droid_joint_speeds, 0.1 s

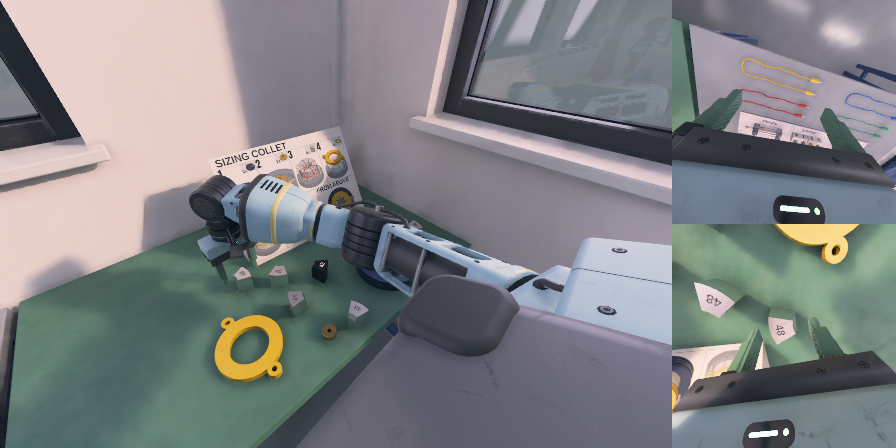R joints 91 21 -61 61 62 -97 33, 626 -200 60, 0 0 -100, 0 100 0, 65. L joints 16 114 10 86 114 -93 0, 407 581 306, 0 0 -100, 0 100 0, 110. Torso joints 436. Base. Head -45 38. Camera 158 -61 540, 56 -56 -62, -71 -71 0

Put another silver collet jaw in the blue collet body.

[-0.09, -0.05, -0.02, -0.10, -0.06, 0.13, -0.04, 0.41, 0.01, 0.00, 0.00, 0.00, 0.00, 0.00, 0.00, 0.00, 0.000, 0.000, 0.000, 0.00, 0.00, 0.00]
